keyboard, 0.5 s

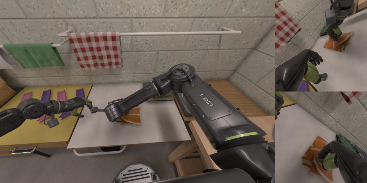R -103 521 319, 0 100 2, 7 -2 100, 0, tips 16 45 121, 21 58 125, 4 54 124, -13 53 122, -28 55 110. L -297 469 297, 10 99 13, -63 17 -76, 41, tips 15 -19 124, 21 -75 126, 4 -74 125, -13 -75 121, -28 -77 110. Base. Head -8 45. Camera 586, 0 71 71, 100 0 0

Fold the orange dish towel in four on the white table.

R> d27 r25 s12 q3 thumb 0 1 0 index 0 -1 0 middle 0 -1 0 ring 0 -1 0 little 0 -1 0
